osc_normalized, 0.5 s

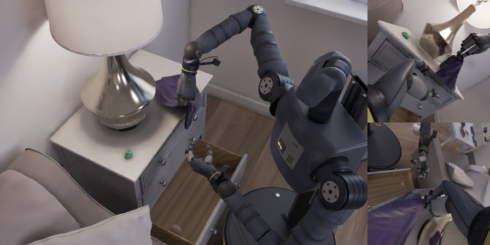R 374 -384 893, 22 -28 -93, 20 95 -24, 0, tips 17 42 124, 26 51 126, 6 47 124, -10 43 56, -22 42 51. L 344 -247 759, -31 -95 -3, -95 32 -7, 44, tips 15 -17 124, 24 -77 125, 6 -76 125, -10 -41 66, -22 -39 60. Camera 692 661 2007, -19 -63 -75, -96 28 1

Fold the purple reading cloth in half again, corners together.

[-0.094, -0.032, 0.243, 0.323, 0.034, -0.300, 1.00, 0.000, 0.000, 0.000, 0.000, 0.000, 0.000, 0.000, 0.000, 0.000, 0.000, 0.000, 0.000, 0.000, 0.000, 0.000, -0.034, -0.209, 0.099, -0.002, 0.001, 0.045, 0.07, 0.000, 0.000, 0.000, 0.000, 0.000, 0.000, 0.000, 0.000, 0.000, 0.000, 0.000, 0.000, 0.000, 0.000, 0.000]
